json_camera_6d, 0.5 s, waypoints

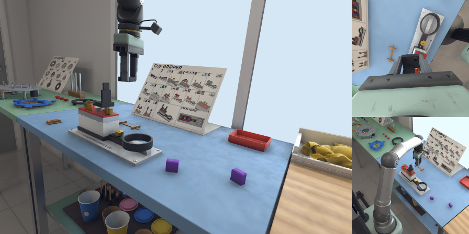R -148 -127 601, -7 97 25, -24 22 -95, 44. Base. Camera 246, 8 -97 -25
{"arm": {"position": [-0.148, -0.127, 0.601], "rotation": [0.969, 0.130, -0.212, -0.237, 0.225, -0.945], "gripper": 0.044}, "base": [0.000, 0.000, 0.000]}

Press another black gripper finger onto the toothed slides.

{"arm": {"position": [-0.253, -0.114, 0.615], "rotation": [0.846, 0.196, -0.496, -0.527, 0.168, -0.833], "gripper": 0.034}, "base": [0.000, 0.000, 0.000]}
